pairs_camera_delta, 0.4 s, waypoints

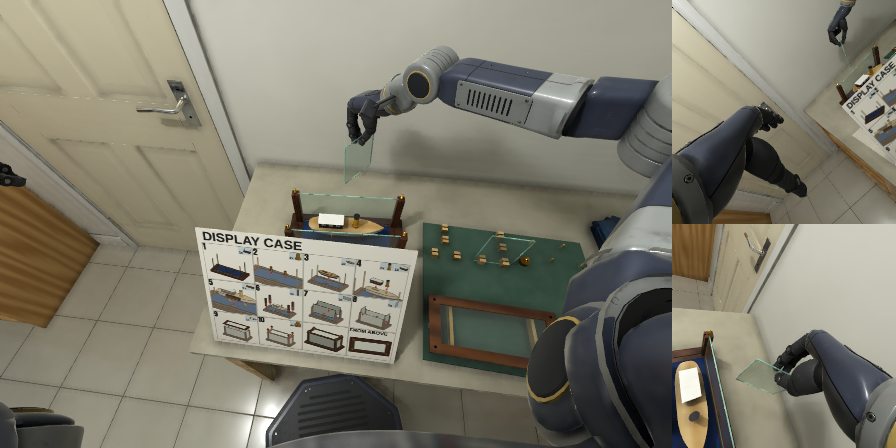R 54 -197 677, -6 52 85, -63 -68 37, 0, tips 14 39 124, 24 52 126, 6 54 125, -10 41 59, -21 40 54. L -453 -9 373, 8 38 92, -36 87 -33, 96, tips 15 12 123, 21 -106 124, 4 -106 125, -13 -107 122, -28 -104 102. Base. Head -9 56. Camera 1538, 0 -55 -84

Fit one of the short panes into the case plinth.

R: position x=-120 y=+20 z=-63 rotation rx=-1.1 ry=-15.3 rz=-23.7 thumb thumb_x=+1 thumb_y=+7 thumb_z=-2 index index_x=-1 index_y=-3 index_z=-1 middle middle_x=+0 middle_y=-2 middle_z=-1 ring ring_x=+0 ring_y=+0 ring_z=+0 little little_x=+0 little_y=+0 little_z=+0 | L: position x=-1 y=+0 z=+0 | base forward=+0 left=+0 turn_left=+0.0
